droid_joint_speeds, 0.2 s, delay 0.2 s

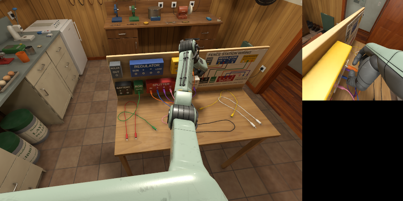R joints -73 61 57 -26 -91 74, 389 754 263, -8 32 -94, 100 -1 -8, 10, tips 22 36 129, 24 76 130, 8 54 82, -13 49 74. Torso joints 673. Base. Head 83 48. Camera 39 79 791, 8 66 -74, 99 -12 0

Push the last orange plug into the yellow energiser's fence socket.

[0.02, -0.09, 0.17, 0.04, -0.02, -0.01, 0.93, 0.000, 0.000, 0.000, 0.000, 0.000, 0.000, 0.000, 0.000, 0.005, 0.000, 0.000, 0.000, 0.000, 0.000, 0.000, 0.00, 0.00, 0.00]
